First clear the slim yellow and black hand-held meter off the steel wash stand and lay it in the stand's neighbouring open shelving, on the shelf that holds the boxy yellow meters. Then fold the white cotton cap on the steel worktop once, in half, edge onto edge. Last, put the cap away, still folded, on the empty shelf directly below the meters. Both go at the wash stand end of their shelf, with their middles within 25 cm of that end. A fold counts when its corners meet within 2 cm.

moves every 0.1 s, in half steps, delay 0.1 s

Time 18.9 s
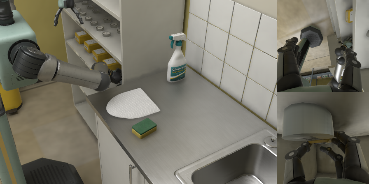C536 R490783666575560526467500594053t500462645i523529647m500532647r477497641e458716568 L402698695501599486600500508126t500576645i523426647m500426647r477426647e326623705

Rt500497500i500503500m500504500r500505501
Rt500493500i500508500m500507500r500514503
Rt500490500i500512500m500510500r500520504
Rt500489500i500512500m500511500r500524504
Rt500488500i500511500m500511500r500526503
Rt500492500r500521502
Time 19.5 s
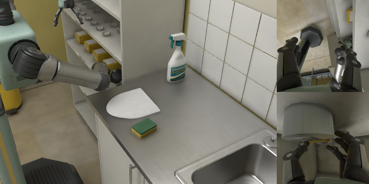C536 R490783666576560526467500595073t500452645i523541647m500543647r477519646e458716568 L402698695501599486600500508126t500576645i523426647m500426647r477426647e326623705

R498498497500502500500t500496500m500503500r500522501
Rt500500499r500517500
R499498498500500500500t500501500m500499500
Rt500502500
R499498498t500502500
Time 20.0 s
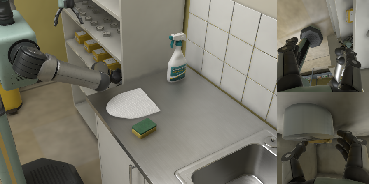C536 R490783666576560526468500595083t500448645i523546647m500548647r477546647e457716568 L402698695501599486600500508126t500576645i523426647m500426647r477426647e326623705

Rt500503500
Rt500503500
R498496497t500499500i500504500m500502500r500504500
R495488496t500497500i500505500m500503500
R494478494t500497500
R487466489500498500500
R479456482503492501500
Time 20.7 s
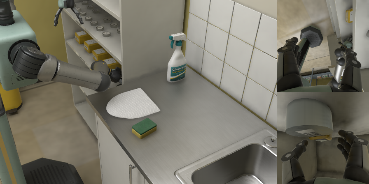C536 R489780665576560526468500595084t500448645i523550647m500550647r477550647e458716567 L402698695501599486600500508126t500576645i523426647m500426647r477426647e326623705

R468448472507480501500
R460444461510468501500
R450442452514456501500
R444442446517450502500
R442442443516448505500
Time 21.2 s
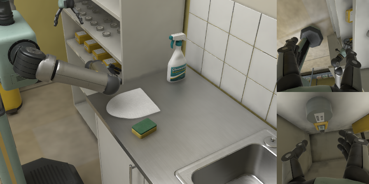C536 R478765657564557552442491581085t500447645i523551647m500550647r477550647e470708549 L402697695501599486600500508126t500576645i523426647m500426647r477426647e326623705

R442444443516448505500
R442444443518448504500
R445440444518448504500e509450394
R452440444515452503500e494482379
R462444441509460504500e486480377
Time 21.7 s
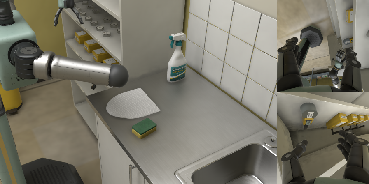C536 R461750642529549583412479543085t500447645i523551647m500550647r477550647e481682525 L401698695501599485600500508126t500576645i523426647m500426647r477426647e326624705

R482448436493478508500
R503454432477492513500
R520458426462506514500
R535462420453518515500
R543464418450524512500e490382515
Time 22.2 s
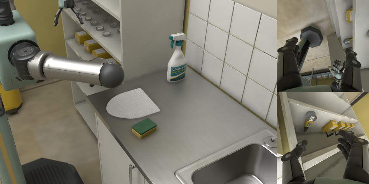C536 R460737623515565575410477538085t500447645i523551647m500550647r477550647e477666502 L402697695501599486600500508126t500576645i523426647m500426647r477426647e326623705

R545464417448524513500e487392526
R546462414446524514500e483404528
R547462416448524513500e482418529
R545462417448524513500e484430532
R543464418448526513500e486438540
